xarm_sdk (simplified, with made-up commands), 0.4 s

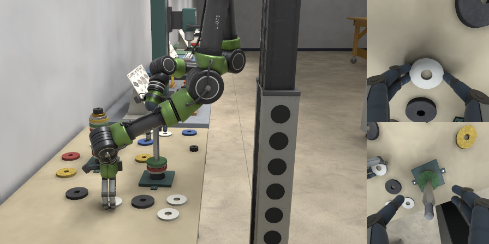R 305 47 191, 0 1 -100, -30 -95 0, 92, tips 0 -55 146, 12 54 147, -12 54 147. L 429 230 17, 0 0 -100, 14 -99 0, 61, tips 0 38 145, 12 -41 147, -12 -41 147. Base. Camera 82 1358 631, 9 -95 -29, -100 -9 -1
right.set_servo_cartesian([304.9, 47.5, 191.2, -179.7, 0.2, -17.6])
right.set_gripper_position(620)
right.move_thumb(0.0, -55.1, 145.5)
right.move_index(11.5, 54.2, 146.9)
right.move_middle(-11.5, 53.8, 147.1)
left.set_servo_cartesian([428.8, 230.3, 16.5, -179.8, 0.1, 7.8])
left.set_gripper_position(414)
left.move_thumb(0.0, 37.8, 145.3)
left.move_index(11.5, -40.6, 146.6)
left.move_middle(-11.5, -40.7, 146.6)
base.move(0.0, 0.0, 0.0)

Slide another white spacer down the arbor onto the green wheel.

right.set_servo_cartesian([321.3, 32.1, 272.7, -180.1, 0.1, -18.3])
right.set_gripper_position(624)
right.move_thumb(0.0, -55.4, 145.5)
right.move_index(11.5, 54.5, 146.9)
right.move_middle(-11.5, 54.2, 147.0)
left.set_servo_cartesian([428.2, 229.7, 15.4, -180.1, 0.2, 7.8])
left.set_gripper_position(313)
left.move_thumb(0.0, 34.8, 145.1)
left.move_index(11.5, -36.4, 146.5)
left.move_middle(-11.5, -36.5, 146.5)
base.move(-0.2, 0.0, 0.0)
